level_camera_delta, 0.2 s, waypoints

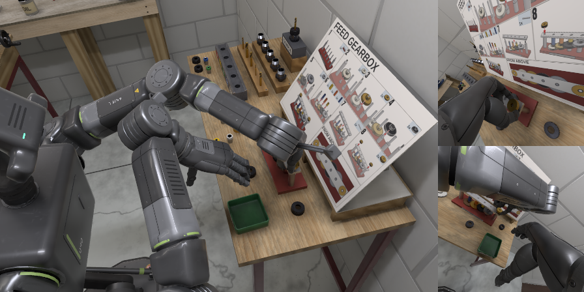R -63 572 422, 0 100 0, 99 0 14, 96, tips 15 -12 123, 21 106 124, 4 106 125, -13 107 122, -28 104 102. L 124 672 525, 0 100 0, -38 0 -92, 13, tips 15 -27 124, 16 -65 126, 7 -45 63, -10 -42 56, -22 -42 51. Base. Camera 782, -8 74 66, 99 10 0

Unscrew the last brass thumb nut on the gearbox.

R500500500500500500500 L499500500500495500487t502486496i502514496m500501501r500499499l500500500 B500500500
